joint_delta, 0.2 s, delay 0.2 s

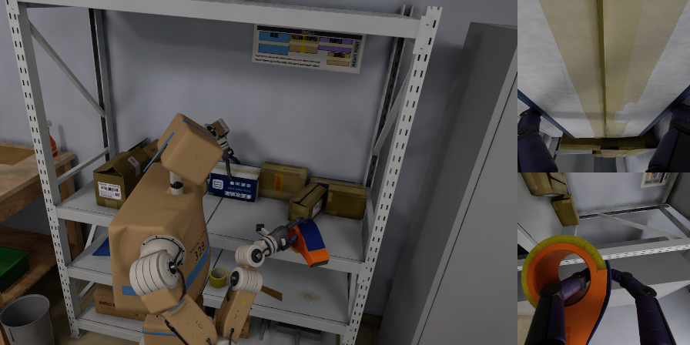R joints 31 6 -43 130 -11 -54 42, 421 54 297, 70 71 4, 9 -14 99, 20, tips 0 -23 145, 0 14 146. L joints 26 105 -69 36 -47 67 -47, 149 795 110, 46 -8 -88, 17 98 0, 126, tips 0 94 132, 0 -92 135. Torso joints 486. Base. Camera 255 -988 976, 1 90 -43, 100 3 7

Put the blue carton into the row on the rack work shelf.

R501501500499499501501485t500530486i500464479 L493500522515501482512500t500490506i500515508 B500500500
